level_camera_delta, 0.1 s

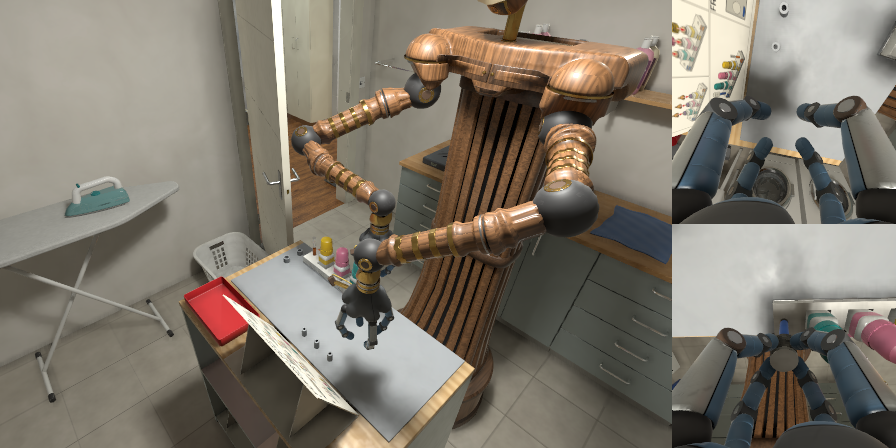R 153 885 982, 0 100 0, 6 0 100, 29, tips 0 -24 179, 25 0 179, 0 25 179, -25 0 179. L 97 865 707, 0 100 0, -23 0 97, 54, tips 0 37 178, 37 0 179, 0 -37 179, -37 0 179. Base. Camera 1058, 1 57 82, 100 -2 0

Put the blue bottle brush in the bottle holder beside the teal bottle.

R500505500500500500485t500511495i485499492m500484492r515500493 L500500500500500500501t500500500i500500500m500500500r500500500 B500500500
